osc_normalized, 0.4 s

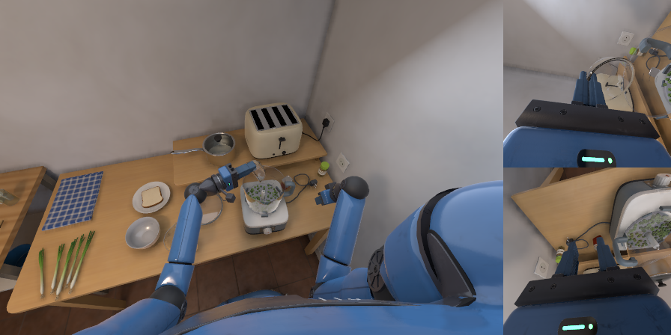R 409 -399 258, 34 0 -94, 1 100 0, 36. L 545 -133 395, 28 -96 2, 1 -2 -100, 5. Base. Camera 103 -18 981, 59 -15 -79, -25 -97 0

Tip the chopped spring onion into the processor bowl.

[0.000, 0.000, 0.000, 0.000, 0.000, 0.000, 0.23, -0.007, 0.163, 0.017, 0.361, 0.155, 0.141, 0.89, 0.000, 0.000, 0.000]
